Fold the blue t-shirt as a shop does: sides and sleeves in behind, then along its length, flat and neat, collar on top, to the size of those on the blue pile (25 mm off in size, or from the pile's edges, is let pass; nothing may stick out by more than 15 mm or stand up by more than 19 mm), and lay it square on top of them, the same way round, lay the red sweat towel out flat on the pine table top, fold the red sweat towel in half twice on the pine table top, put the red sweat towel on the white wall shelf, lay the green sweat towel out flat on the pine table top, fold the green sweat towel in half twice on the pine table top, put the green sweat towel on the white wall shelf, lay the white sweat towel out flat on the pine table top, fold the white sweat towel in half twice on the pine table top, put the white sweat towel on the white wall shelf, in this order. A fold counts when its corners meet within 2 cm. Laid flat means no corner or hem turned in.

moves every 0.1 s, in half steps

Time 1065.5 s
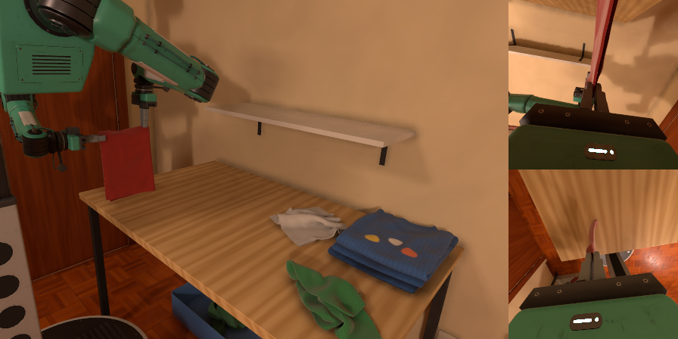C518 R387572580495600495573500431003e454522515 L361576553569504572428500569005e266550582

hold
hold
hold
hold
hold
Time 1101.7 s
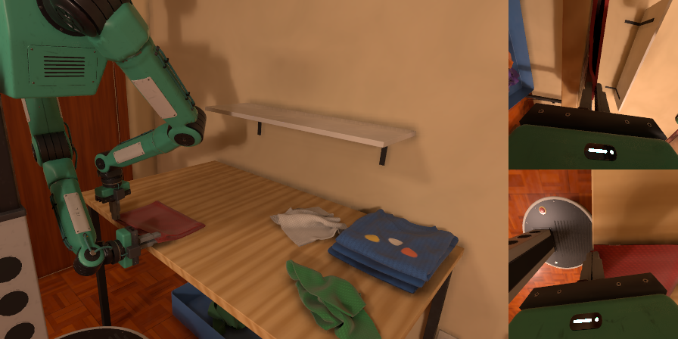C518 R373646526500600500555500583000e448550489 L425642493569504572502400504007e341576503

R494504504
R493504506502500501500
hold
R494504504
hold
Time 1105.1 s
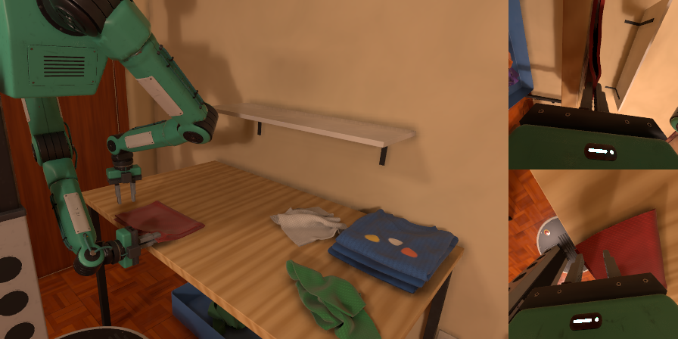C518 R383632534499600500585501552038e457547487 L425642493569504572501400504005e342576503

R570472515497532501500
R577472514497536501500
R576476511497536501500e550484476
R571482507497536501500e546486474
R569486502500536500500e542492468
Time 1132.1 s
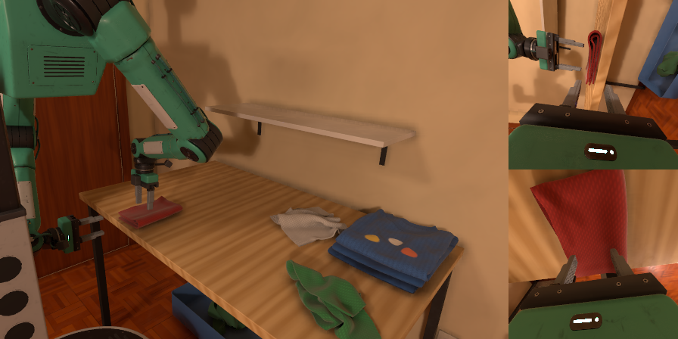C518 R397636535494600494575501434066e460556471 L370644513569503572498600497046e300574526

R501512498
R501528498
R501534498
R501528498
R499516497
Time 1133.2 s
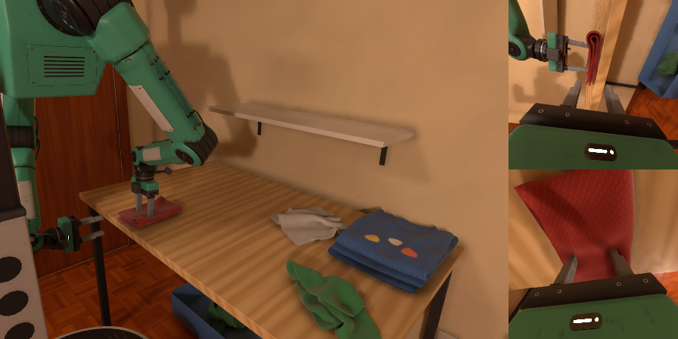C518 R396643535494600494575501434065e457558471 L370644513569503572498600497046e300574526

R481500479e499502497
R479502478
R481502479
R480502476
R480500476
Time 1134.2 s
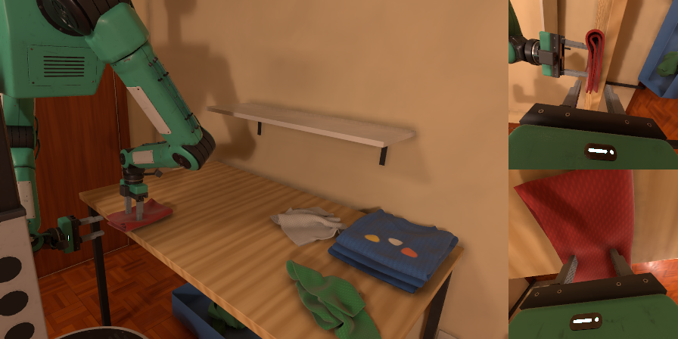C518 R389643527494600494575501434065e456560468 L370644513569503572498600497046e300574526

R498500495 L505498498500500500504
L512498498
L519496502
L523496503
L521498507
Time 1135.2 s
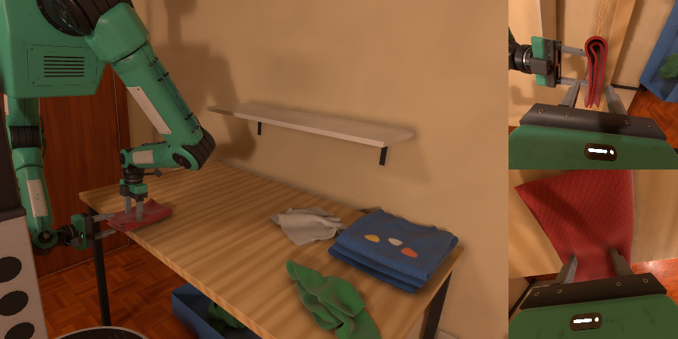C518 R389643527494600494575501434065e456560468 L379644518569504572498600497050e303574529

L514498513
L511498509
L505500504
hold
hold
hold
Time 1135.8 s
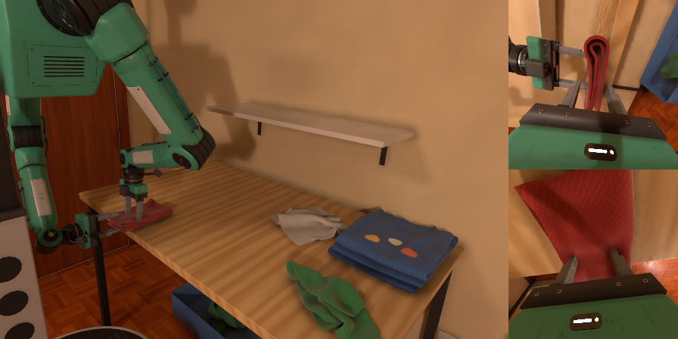C518 R389643527494600494575501434065e456560468 L381644520569504572498600497050e304574530

L499498497500500500492
hold
L501498498500500500492
hold
L499500497500500500492
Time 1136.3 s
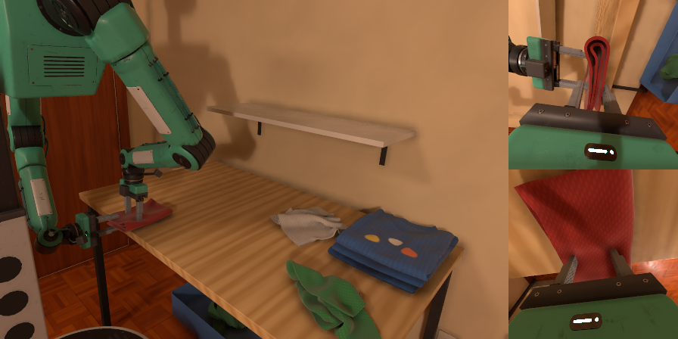C518 R389643527494600494575501434065e456560468 L381644520569504572498600497028e304574530

L499500497
L498498499502500501492
L500498500
L501498498500500500492
hold
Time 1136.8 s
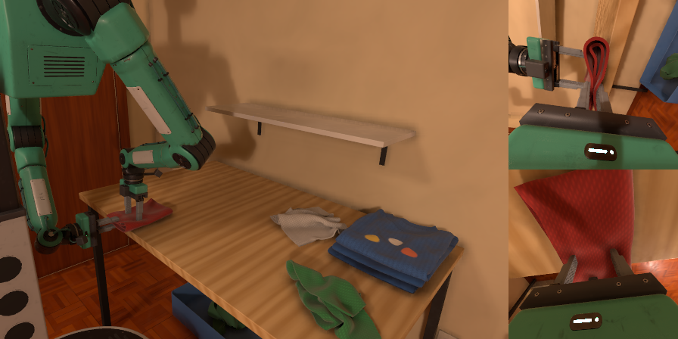C518 R389643527494600494575501434065e456560468 L381644520569504572497600497013e304574530

L499500497500500500495
L498500499
L498498499500500500496
L501498498
L501500498500500500496
hold
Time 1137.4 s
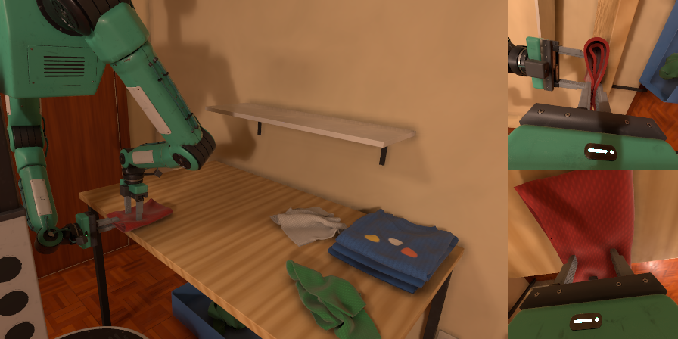C518 R389643527494600494575501434065e456560468 L381644520569504572497600497010e304574530

hold
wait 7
R499494497
R501484498
R503474499
R506464501
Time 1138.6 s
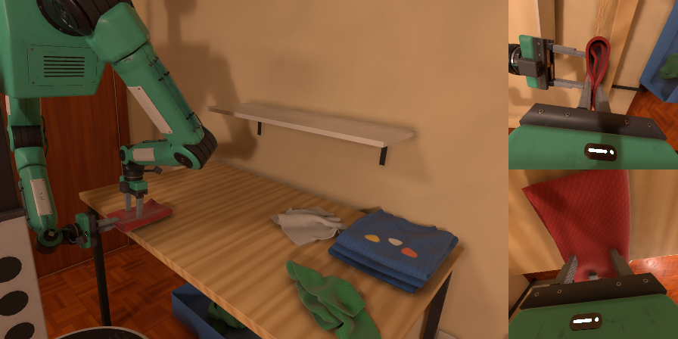C518 R389639527494600494575501434066e457560468 L381644520569504572497600497010e304574530

R510458502e521486507
R513454501e525484507
R525450493501500498500e535482495
R542448483
R560444472501500498500 L499498497
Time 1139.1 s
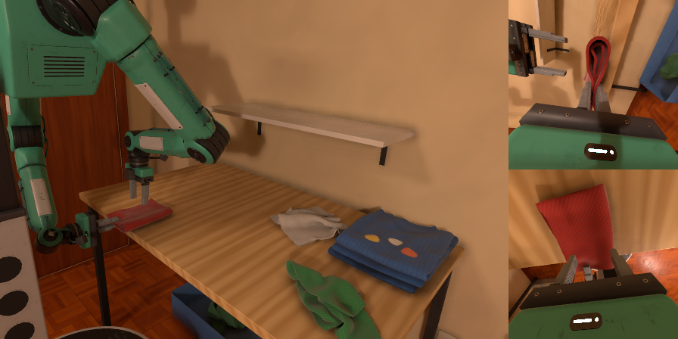C518 R397626526495600495575500434066e466555466 L381644520569504572497600497010e304574530

R572444464
R577446459501500498500e571466452
R580448456e573460449
R576456457501500498500e565462446
R571462457503500499500e558462442
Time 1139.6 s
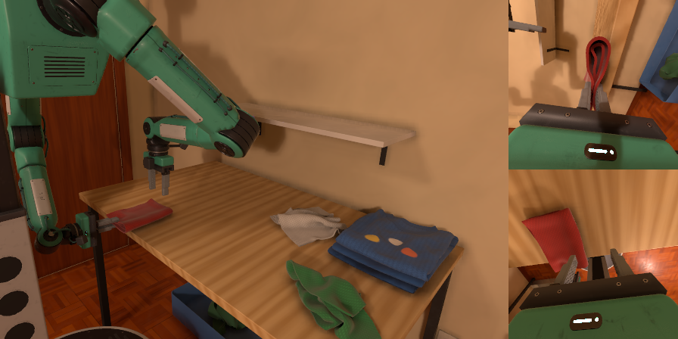C518 R418612515496600496575500434066e484546453 L381644520569504572497600497010e304574530

R569466456501500498500
R567468457501500498500
R567470457501500498500
R569470456502500496500
R568472453e539452436
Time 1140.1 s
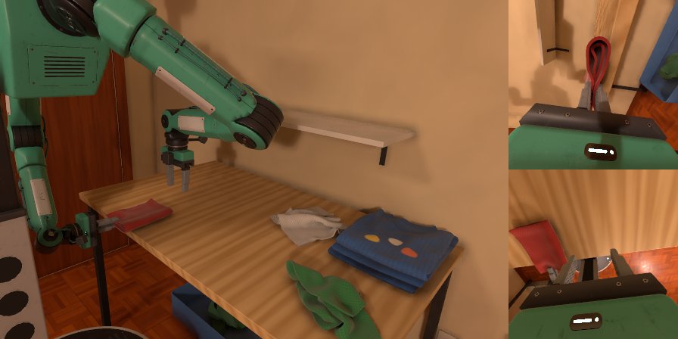C518 R438604503498600498575500434066e497536435 L381644520569504572497600497010e304574530

R569472452501500498500
R569476452
R570478450501502498500
R571482448
R570484450503500499500
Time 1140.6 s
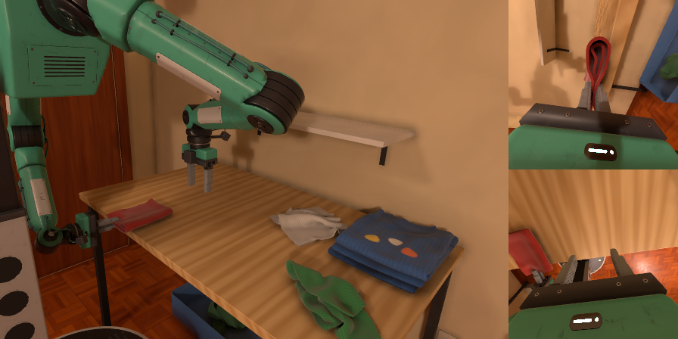C518 R457598489499600499575500433066e504522414 L381644520569504572497600497010e304574530

R558490458e509454439
R538494468501500498500
R518496484
R504496495
hold
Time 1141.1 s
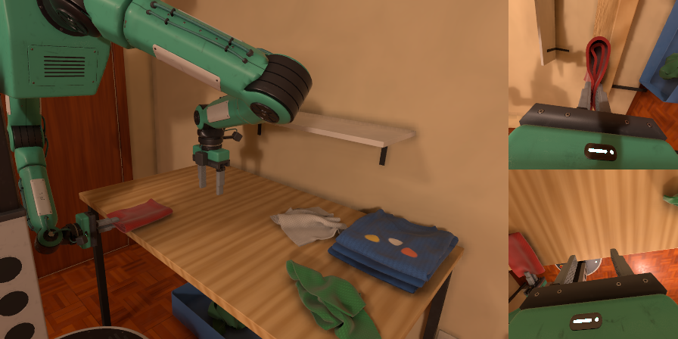C518 R465597484500600500575500433066e505515404 L381644520569504572497600497010e304574530

hold
hold
hold
R496500500
R495500502
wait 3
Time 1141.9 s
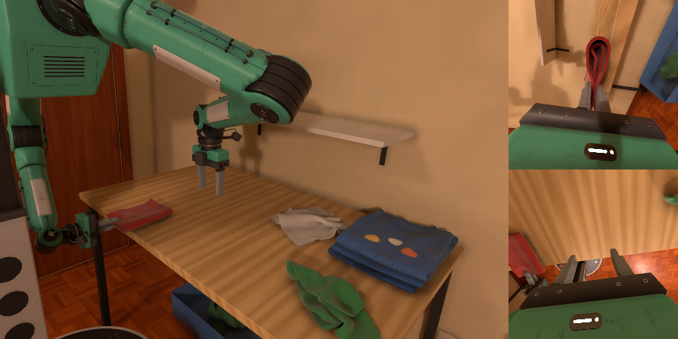C518 R465598484500600500575500433066e505515405 L381644520569504572497600497010e304574530

L500490500
L501478503
L504468506499500502500
L505460509
L507454509497500501500
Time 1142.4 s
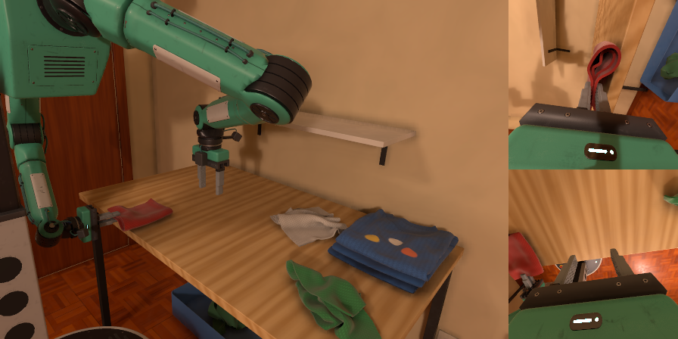C518 R465598484500600500575500433066e505515405 L382637521569506572496600496010e300572535

L508452512e486488537
L511450514497500501500
L513448515497500503500
L514446517496500505500
L517444521494500504500
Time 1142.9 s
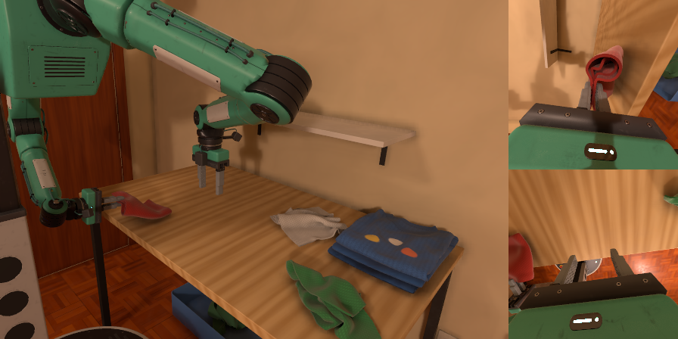C518 R465598484500600500575500433066e505515404 L386624525569511572492599493010e296569544

L521444522493500506500
L522444525493500506500e494482539
L524444526493500506500
L525442528493500506500
L527444529496500505500
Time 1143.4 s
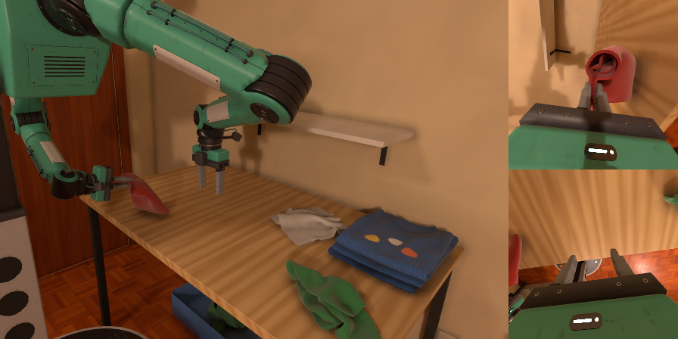C518 R465598484500600500575500433066e505515404 L393608532568520571486598486010e293564553

L528444530497500503500
L529446534497500503500
L532448536497500503500e512488533
L535448539497500503500e517488536
L535448539497500503500
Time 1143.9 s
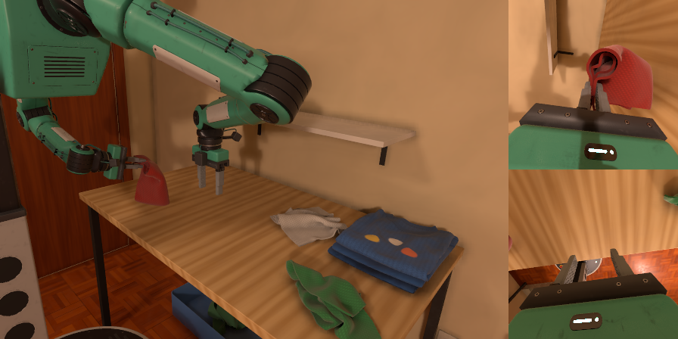C518 R465598484500600500575500433066e505515404 L402594542567524570483597483010e296561561

L535446539497500503500
L535446539497500503500
L537444540497500503500
L536442542497500503500e527486534
R498498499 L536438542e530484535
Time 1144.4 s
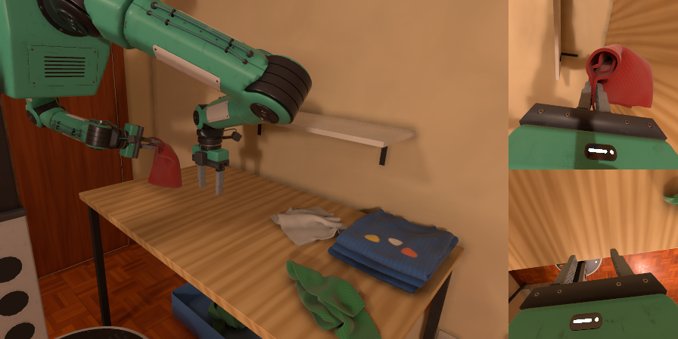C518 R465597484500600500575500433066e505515404 L412579553567528569480596480010e301558569

L538434543e531484533
L536432542497500501500e532486531
L536432542e535484530
L538430543e538482532
L539428541
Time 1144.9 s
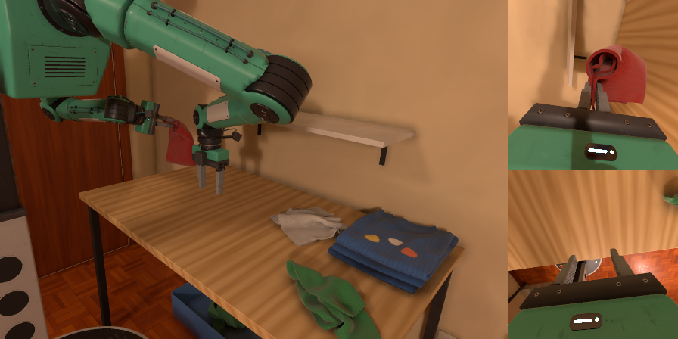C518 R465597484500600500575500433066e505515404 L423561565566529569480596479009e310553578

L539428541497500501500
L538428543
L536430542499500502500
L536428542499500502500e547470533
L533430539e545468533
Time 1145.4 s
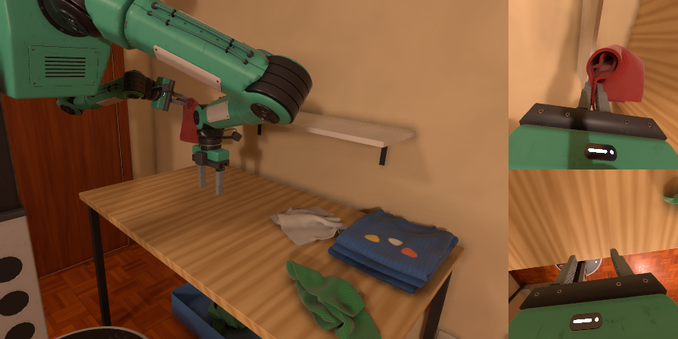C518 R465597484500600500575500433066e505515404 L434542576566531568479595478009e321547586

L533430539e544468528
L532432538
L530430537
L529432534
L529432534
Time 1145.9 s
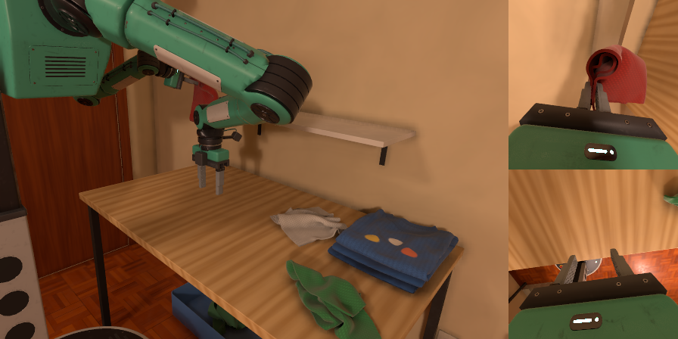C518 R465597484500600500575500433066e505515404 L443523586566531568479595478009e332539593

L529432534
L527434534
L527432534
L524436530
L517446525e528464516
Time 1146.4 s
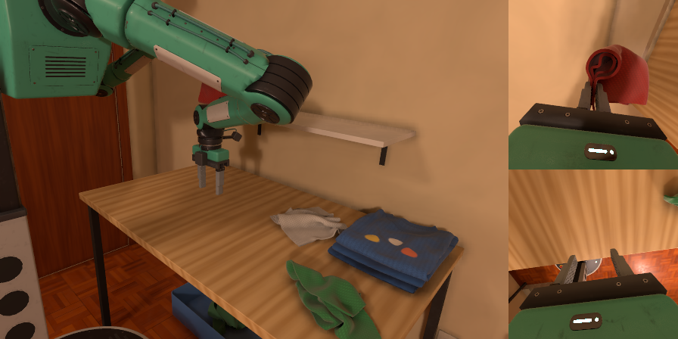C518 R465597484500600500575500433066e505515404 L452505596566531568479595478009e342530598

L512462518
L505478509
hold
hold
hold
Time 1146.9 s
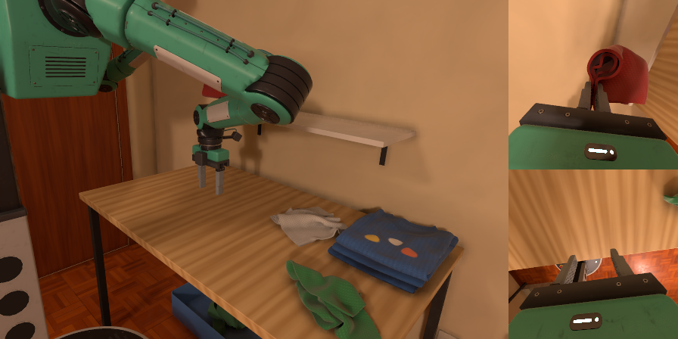C518 R465597484500600500575500433066e505515404 L454500598566531568479595478009e345526599

hold
L496498500
L495498502
L496498500497500501500
hold
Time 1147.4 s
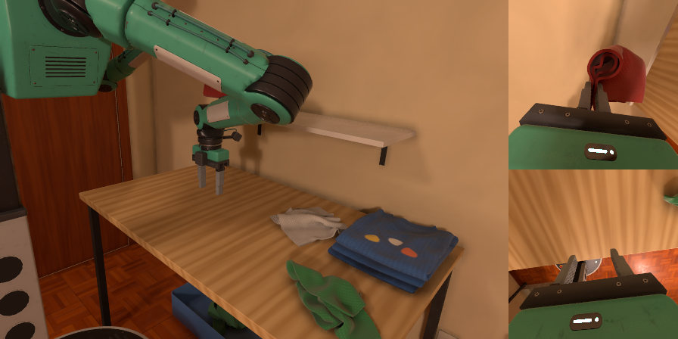C518 R465597484500600500575500433066e505515404 L454500599566531568478595478009e344526599

L496498498
hold
hold
hold
hold
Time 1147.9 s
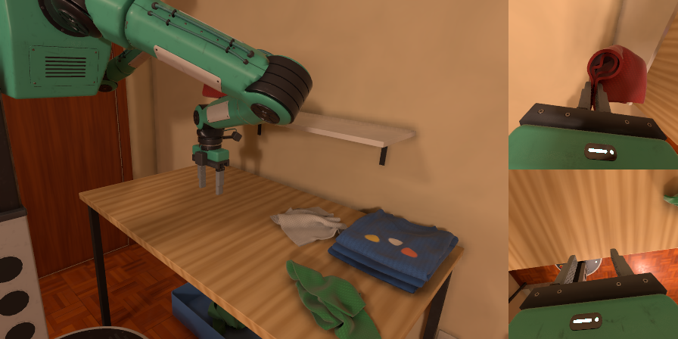C518 R465597484500600500575500433066e505515404 L453500598566531568478595477009e344526599

hold
hold
hold
hold
hold
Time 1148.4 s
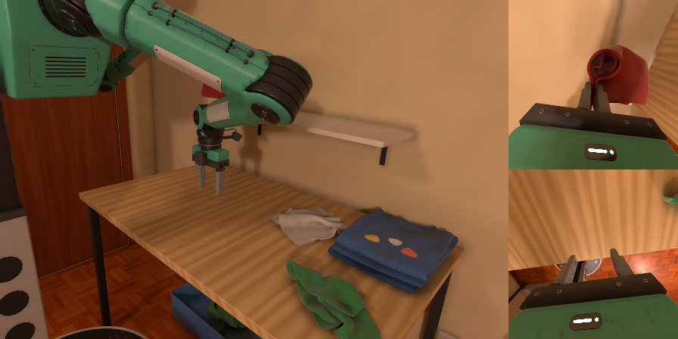C518 R465597484500600500575500433066e505515404 L453500598566531568478595477009e344526599

hold
hold
hold
hold
hold
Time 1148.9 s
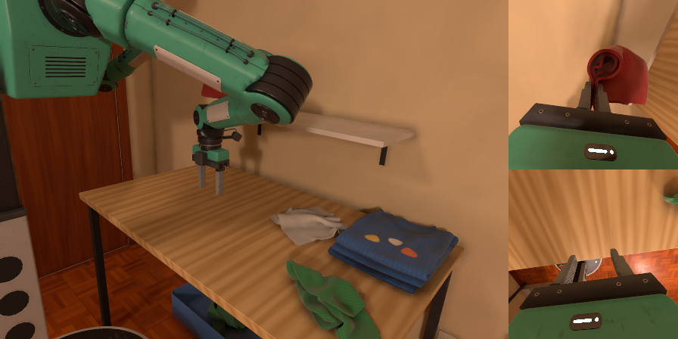C518 R465597484500600500575500433066e505515404 L453500598566531568478595477009e344526599

hold
hold
hold
hold
L510498513
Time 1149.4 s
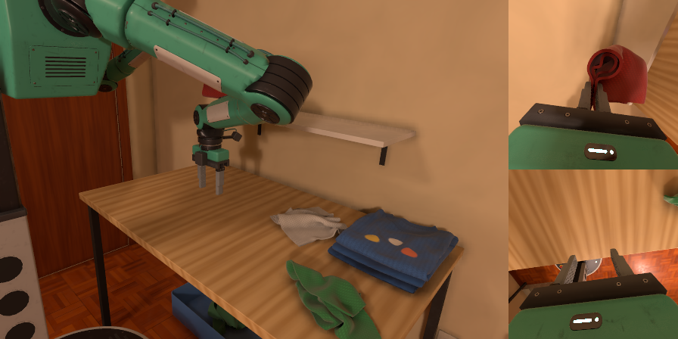C518 R465597484500600500575500433066e505515404 L453500598566531568478595477009e344526599

L523498527500502500500
L538498543500504500500
L548500554500506500500
L551500557500506500500
L551498557500506500500
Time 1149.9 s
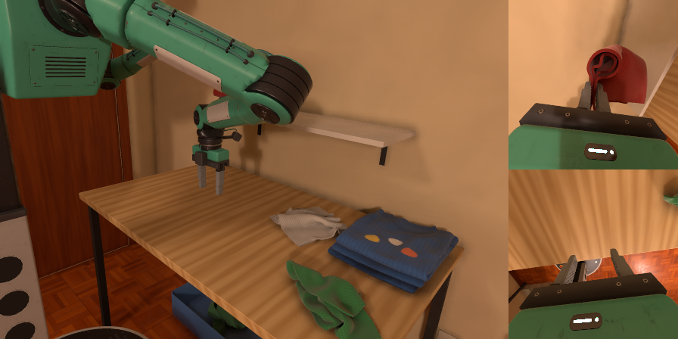C518 R465597484500600500575500433066e505515404 L465500611568531566477595478009e348524600

L548496554500506500500
L547498553500506500500
L546498550498506499500
L545498552498506499500
L544498550500508500500
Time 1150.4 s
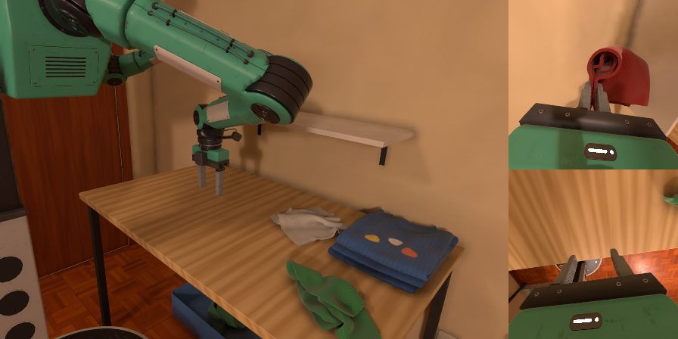C518 R465597484500600500575500433066e505515404 L479500625572531562477595479009e354519600

L544498550500508500500
L544502550500506500500
L544504550500506500500
L542506549500508500500
L541506546500508500500
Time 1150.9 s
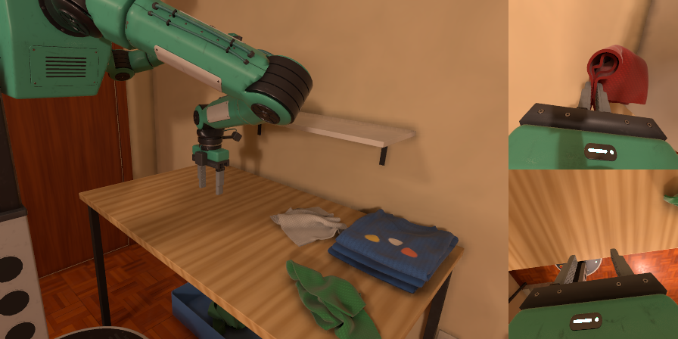C518 R465597484500600500575500433066e505515404 L492502639576531557475595481009e362514600

L536508542500506500500
L533508539500506500500
L528510532500508500500
L521510527
L515514520499504502500
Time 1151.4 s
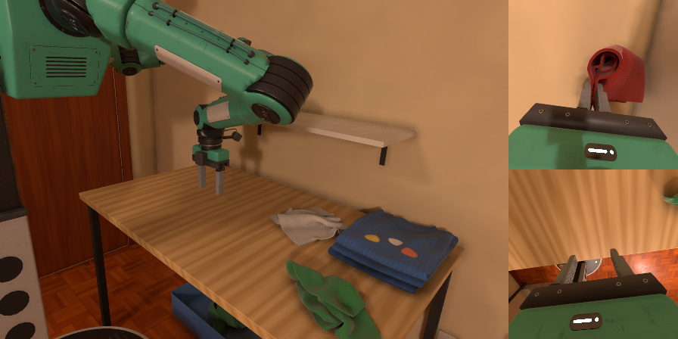C518 R465597484500600500575500433066e505515404 L502505649579531553475595482009e370509598

L511516514
L509520510
L506524507
L500524504
L497520501502500501500
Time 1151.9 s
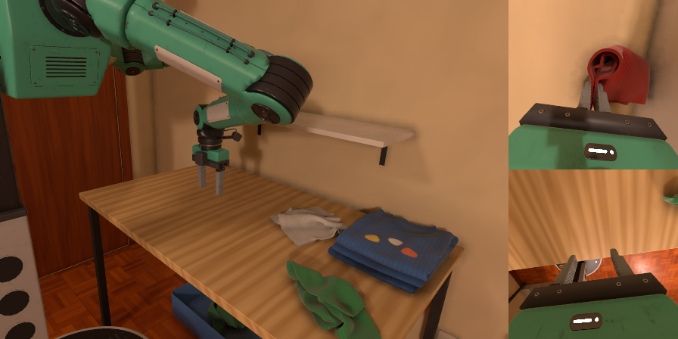C518 R465597484500600500575500433066e505515404 L505511653579532552474595482009e373509596

L492516494
L484514487500498500500
L479516482
L478514480
L478512480500498500500
